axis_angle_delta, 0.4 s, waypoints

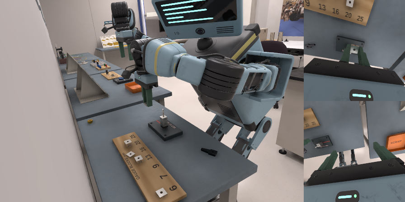R 438 -228 299, 0 -1 -100, 0 -100 1, 110. L 474 44 148, 2 -1 -100, 0 -100 1, 23. Base. Camera 760 687 439, -40 -84 -38, -88 46 -10

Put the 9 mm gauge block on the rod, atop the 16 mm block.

right position: 0.0 0.0 0.0
left position: -5.8 1.1 -0.1; rotation: -0.08 0.70 -0.71 0.7; gripper: 0.0
base: 0.0 0.0 0.0
